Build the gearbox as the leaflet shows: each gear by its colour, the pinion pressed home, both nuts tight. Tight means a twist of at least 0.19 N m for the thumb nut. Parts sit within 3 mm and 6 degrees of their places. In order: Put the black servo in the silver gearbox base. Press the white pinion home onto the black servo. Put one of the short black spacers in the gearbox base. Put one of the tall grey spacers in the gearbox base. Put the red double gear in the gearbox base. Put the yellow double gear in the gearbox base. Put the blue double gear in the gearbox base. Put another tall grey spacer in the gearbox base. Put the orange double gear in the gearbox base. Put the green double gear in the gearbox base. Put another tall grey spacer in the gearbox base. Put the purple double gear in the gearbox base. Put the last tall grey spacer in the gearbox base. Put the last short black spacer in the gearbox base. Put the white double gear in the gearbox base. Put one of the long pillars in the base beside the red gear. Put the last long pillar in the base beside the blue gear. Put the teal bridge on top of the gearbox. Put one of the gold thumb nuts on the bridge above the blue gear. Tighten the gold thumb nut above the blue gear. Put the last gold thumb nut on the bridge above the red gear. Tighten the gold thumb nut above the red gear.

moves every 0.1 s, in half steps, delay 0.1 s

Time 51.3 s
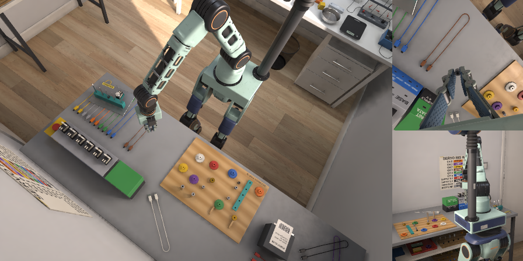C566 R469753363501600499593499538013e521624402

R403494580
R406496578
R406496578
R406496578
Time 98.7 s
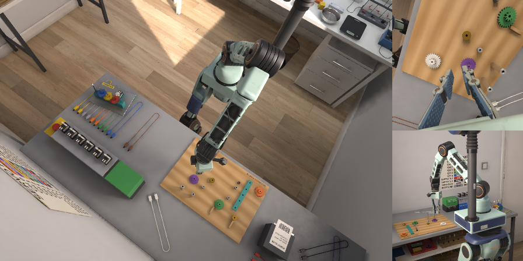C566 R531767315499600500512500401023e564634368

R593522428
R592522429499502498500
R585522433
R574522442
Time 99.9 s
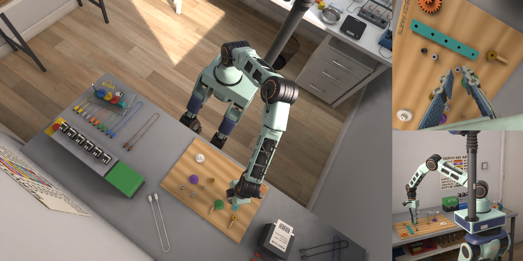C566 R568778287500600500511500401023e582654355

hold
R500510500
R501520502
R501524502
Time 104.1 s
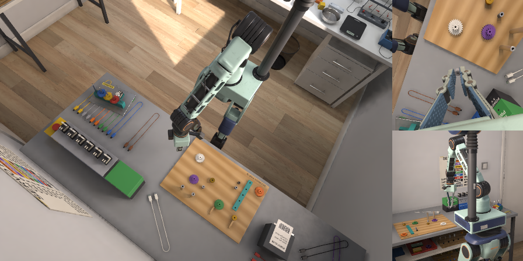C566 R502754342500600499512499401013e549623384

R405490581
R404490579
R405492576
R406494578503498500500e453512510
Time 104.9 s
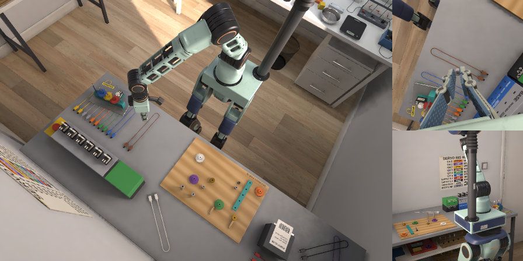C566 R460750377501600500513499401013e527625392

R403496578500500503500
R404496579
R409498579
R414500572
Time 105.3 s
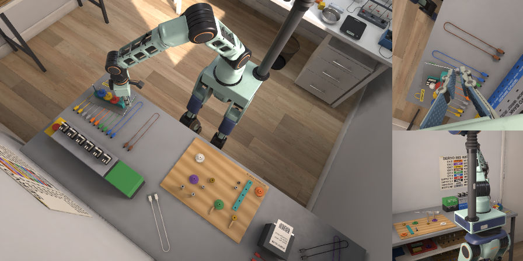C566 R439749394500600499513499401013e512631397

R421502562
R438506550
R452510540
R470512524
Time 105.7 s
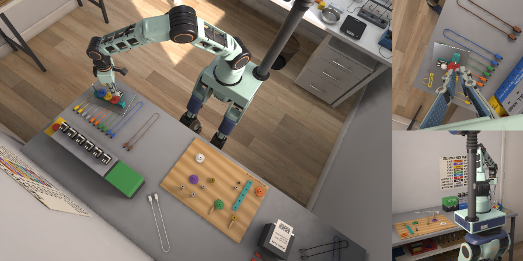C566 R422750408501600499513499401013e500640403

R483510515
R494506505
hold
R500500500500498500500
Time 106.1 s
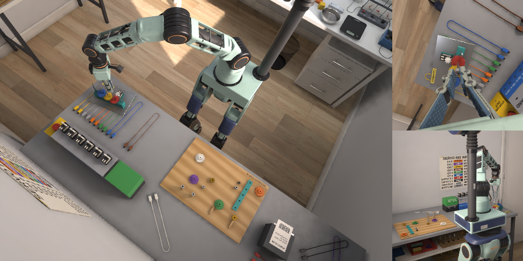C566 R418752412500600499513499401013e496643405

hold
R500500500
hold
R499506498
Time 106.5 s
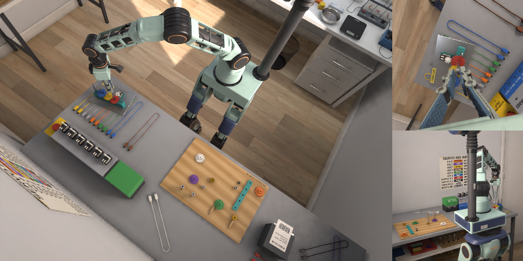C566 R418752412500600499514499401013e496643405

R499512498
R500512500
R500510500
R500510500
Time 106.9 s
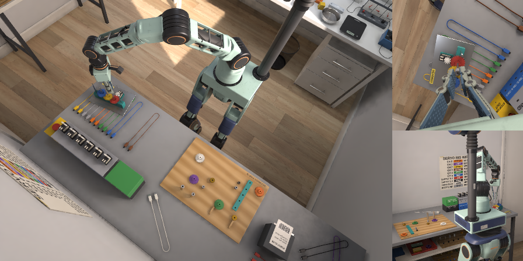C566 R418754412500600499514499401013e495644405

R500510500
hold
hold
hold
R500516500
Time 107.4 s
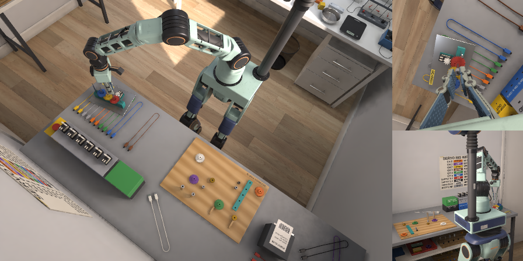C566 R418756412500600499514499401013e495645404

R500536500e490518490
R500550500
R500554500
R500542500
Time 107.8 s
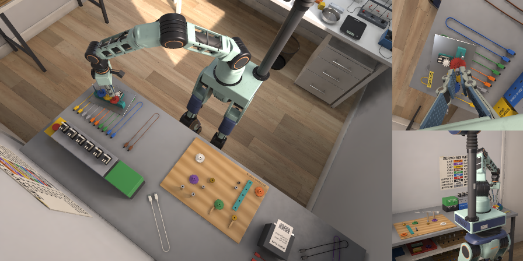C566 R418762412500600499514499401012e493648403

R500526500500500500514
R500510500500500500505
hold
hold
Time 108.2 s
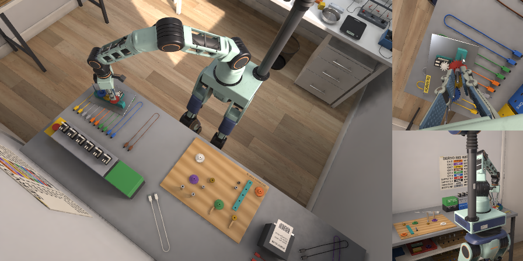C566 R418769412500600499514499401018e491651403

R501500502
hold
R500500500
hold
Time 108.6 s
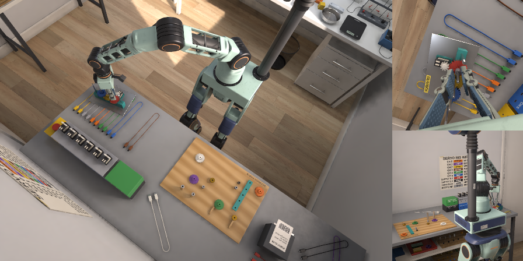C566 R418769412500600499514499401018e491651403

hold
R500486500
R500466500
R498434501
R506416498
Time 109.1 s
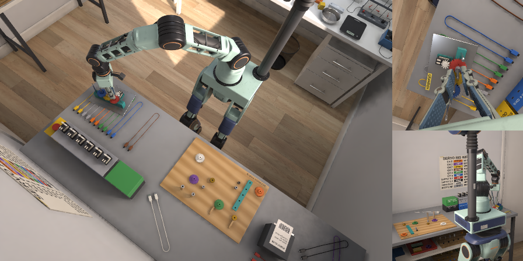C566 R418764412500600499514499401018e492649403

R541430475
R580464450500502500500
R599490436
R606502435502502499540
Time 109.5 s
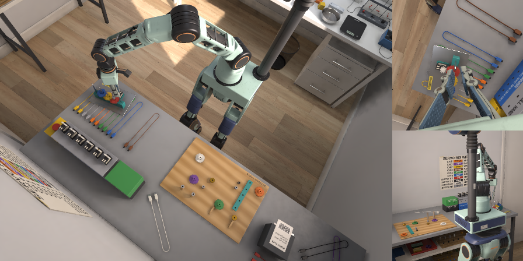C566 R429751405499600499513499401018e503638401

R606508435502504499540
R608510434500504497540
R608510434500502497538e567470476
R605510437499502498500e566474479
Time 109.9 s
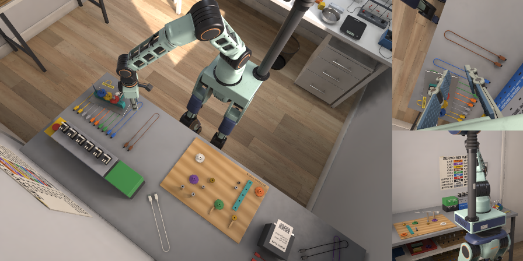C566 R453753390499600499511500401043e518627396

R605510437499502498500e562478487
R606512435500502497500
R606512435500502497500
R608512434499502498500
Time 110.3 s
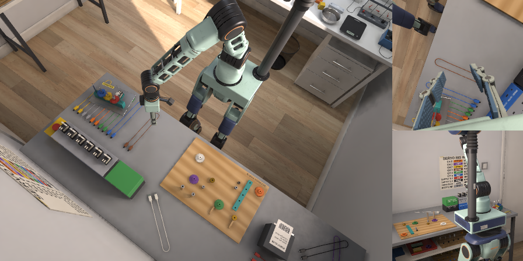C566 R476755376499600499509500400062e533622393

R608512434500504500500
R608514434
R610512433499502498500
R606510435499502498500
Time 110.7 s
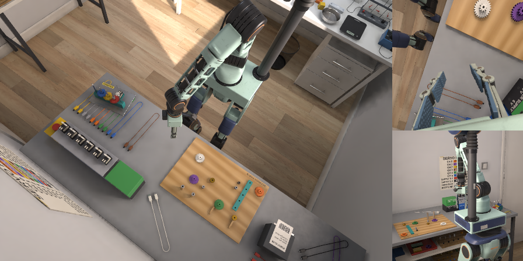C566 R500758361499600500507500400062e546620390

R606512435499502498500
R605514434499502498500
R605514434499502498500
R606514435499502498500
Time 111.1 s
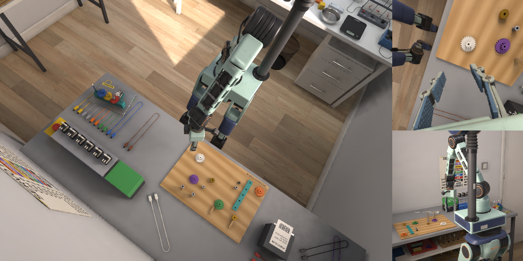C566 R524761347499600499505500400062e558620386

R606514435499502498500
R606514435499504498500e560520474
R602514436e560524474
R602514436499502498500e557526476
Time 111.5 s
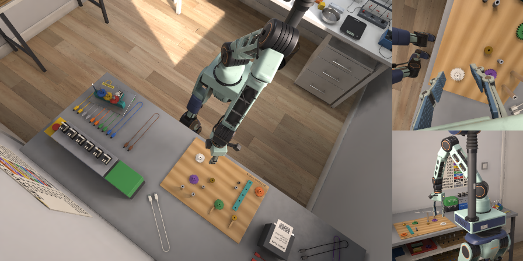C566 R547764333499600500502500400062e571624381

R602514436499502498500
R605516437499502498500
R605516437499502498500
R605516437499502498500
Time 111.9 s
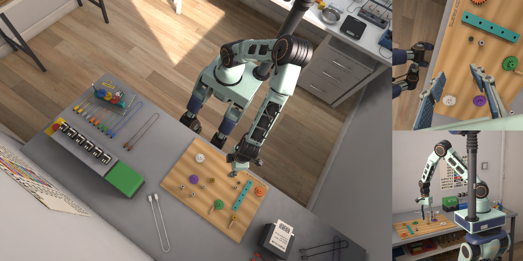C566 R570768318499600500501500400062e584631375

R605518437499502498500
R603520438497502500500
R595522441497502500500
R584522446499502498500
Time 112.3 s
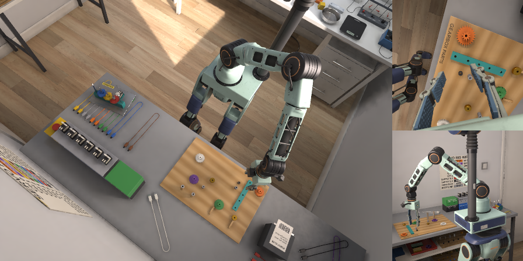C566 R593772305499600500499500400062e596641370

R567520456499502498500
R551520468
R533516481
R516512488
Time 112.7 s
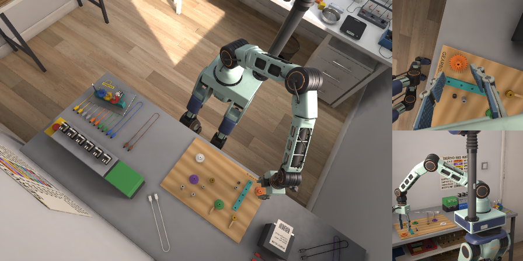C566 R607776296499600500498500400062e604652366

R504508495
hold
R500500500
hold
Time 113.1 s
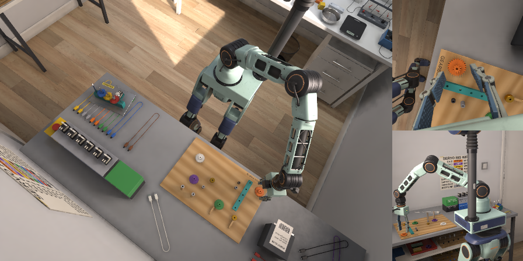C566 R608778295500600499498499400062e604654365

R500502500
R501512502
R501524502
R501530502
R500528500
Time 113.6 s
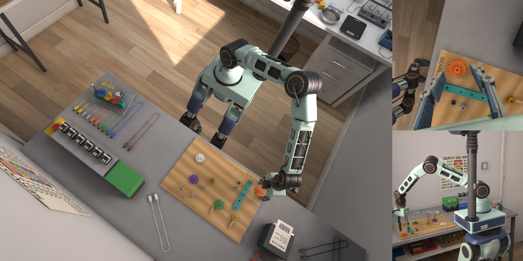C566 R608780295500600499498499400062e605655364

R500518500
hold
R501502502
R500502500500500500481
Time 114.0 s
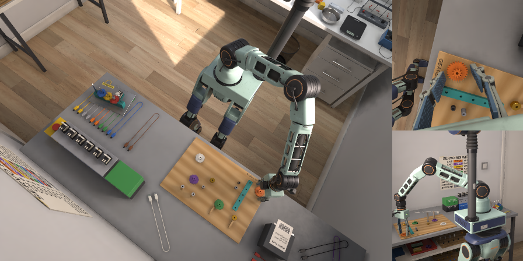C566 R608784295500600499498499400062e605658363

hold
hold
hold
hold
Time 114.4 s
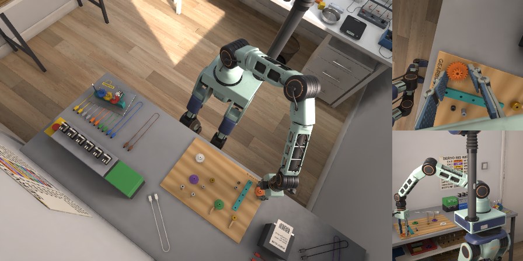C566 R608785295500600499498499400050e605658362

hold
R500452500
R501412502
R501430502
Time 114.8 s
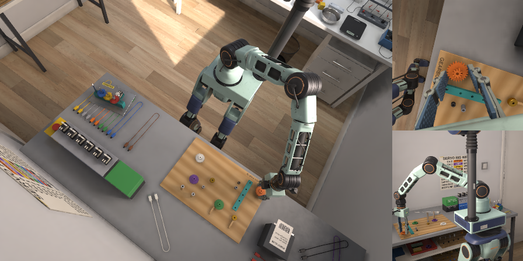C566 R608778295500600499498499400050e605656364

R498478501
hold
hold
R492490503
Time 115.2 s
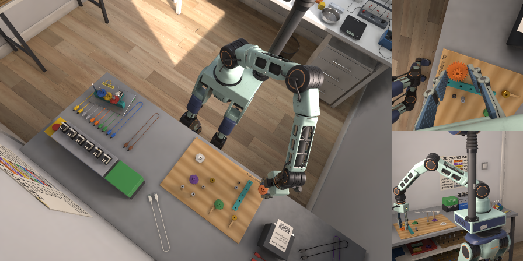C566 R608772296500600499498499400050e604651367

R481480511
R454470526e485462521
R429468542
R411472555
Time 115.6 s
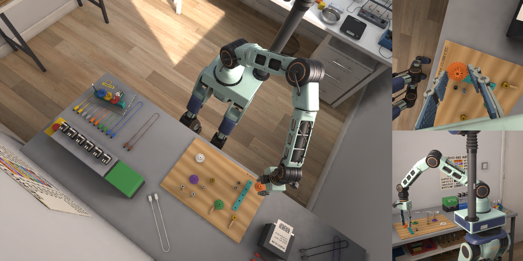C566 R601768300500600499498499400050e602646369

R400476560
R397480562
R397484562
R397486562
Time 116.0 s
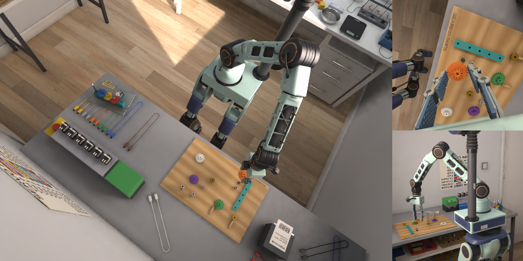C566 R579763313500600498498498400050e591633375

R394486562
R393486563
R395488563
R395490563501502502500
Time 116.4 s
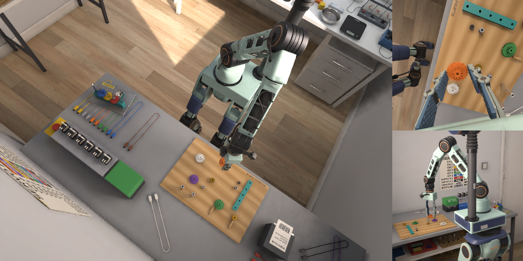C566 R556760327500600499498499400050e579625381

R397488562
R399488561
R397490562e457488516
R395492563e458492513
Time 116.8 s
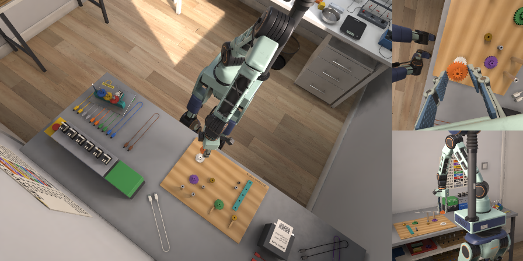C566 R533757341500600499497499400050e567620386

R397492562
R395492563
R398492564
R397492562501502502500
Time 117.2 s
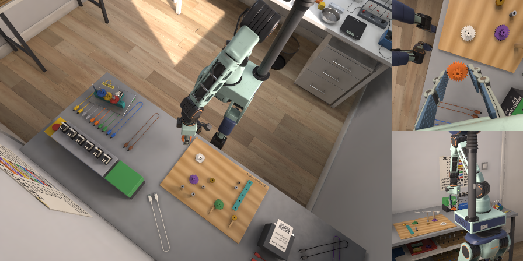C566 R510755355500600499497499400050e556618390

R396492561
R394492562
R394492562
R394492562
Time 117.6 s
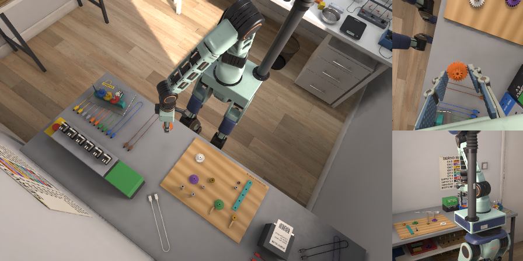C566 R487753368500600499496499400050e544619391

R397494562
R400496563
R397494562e440528499
R396494561
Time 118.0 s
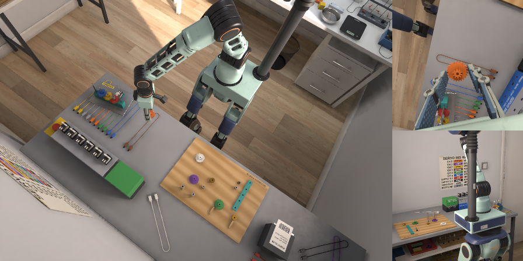C566 R464752382500600499496499400050e531623392

R394496562
R394496562501502502500
R394498562
R397498562
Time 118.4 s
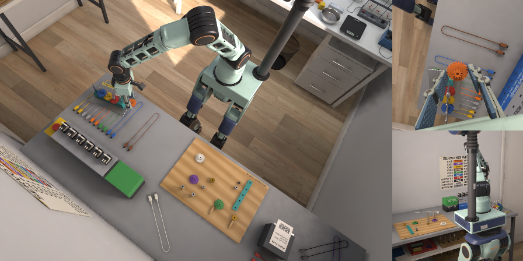C566 R441751396501600500496500400050e515631394

R400498563
R406502558
R416506548
R434508538
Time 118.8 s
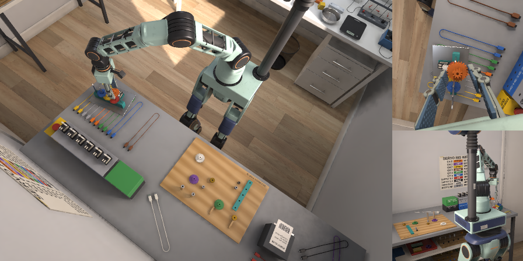C566 R420751409501600500496500400050e500642400

R450508529
R467508519
R483510510
R492506503
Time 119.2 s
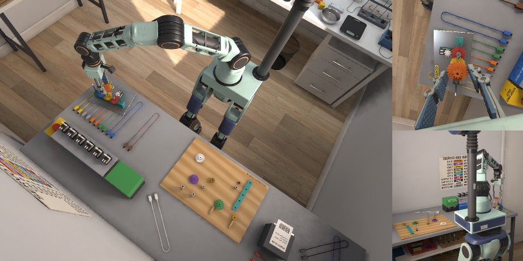C566 R410753415500600500496500400050e491650404

hold
hold
hold
R500506500
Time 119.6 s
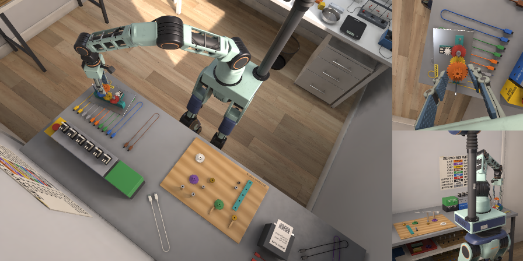C566 R409754415500600500496500400050e490651405

R501514502
R501516502
R500510500
R500508500
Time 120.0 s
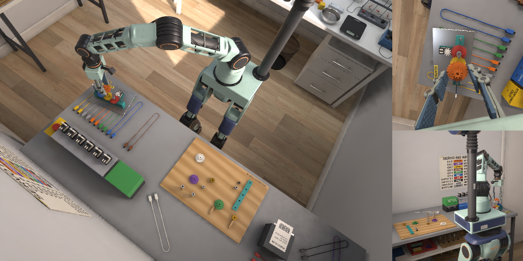C566 R409756415500600500496500400050e490652405

R500510500
hold
hold
R499506498500500500504
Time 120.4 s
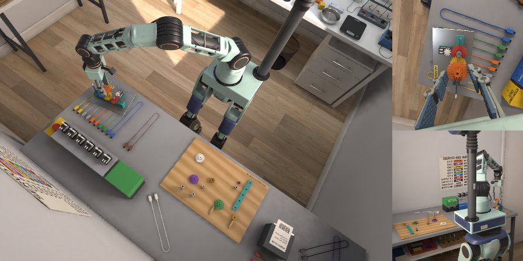C566 R409756415499600500496500400050e490652405

R499504498
R499502498
R498502497
R498506497
R499506498
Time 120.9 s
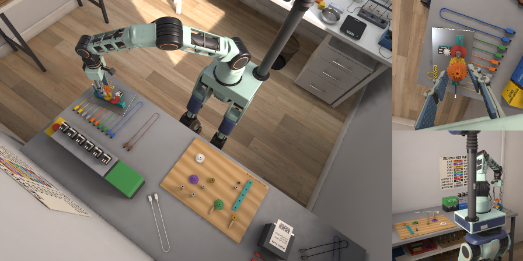C566 R409757415499600500496500400050e490652405

R500504500
R500502500
hold
hold
R500516500
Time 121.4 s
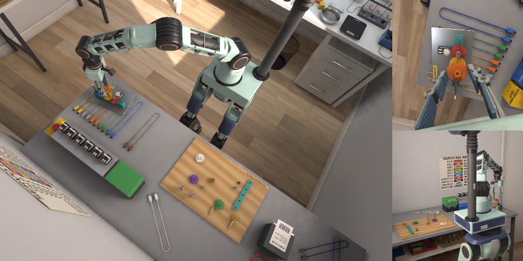C566 R409757415499600500496500400050e489652404

R500532500e490518493
R501542502
R501544502500500500500
R501534502
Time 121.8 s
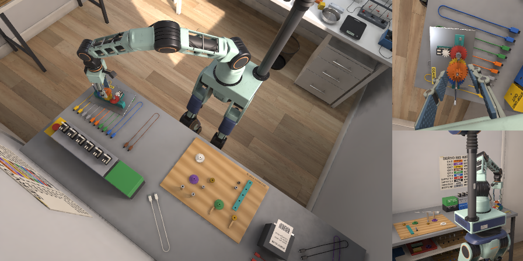C566 R409763415500600500496500400050e488655404

R500522500
R500510500
R500504500
hold
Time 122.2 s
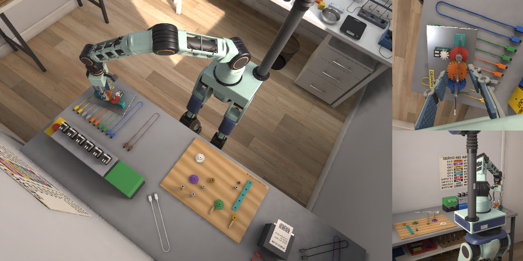C566 R409769415499600499495499400050e486658404

hold
R500500500500500500514
R500500500500500500506
hold
hold
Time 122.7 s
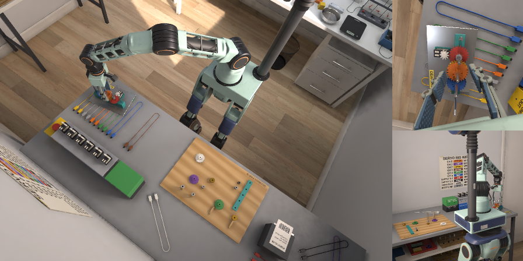C566 R409769415499600499495499400062e486658404

hold
hold
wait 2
R500484500
R500464500
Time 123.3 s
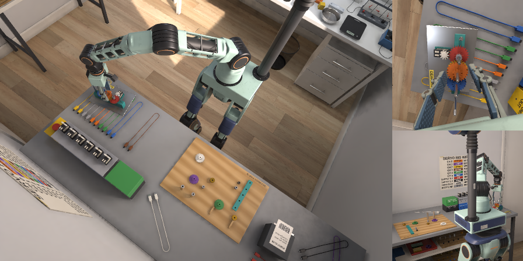C566 R409768415499600499495499400056e486658404

R502432499
R508412494
R539432465
R572472433
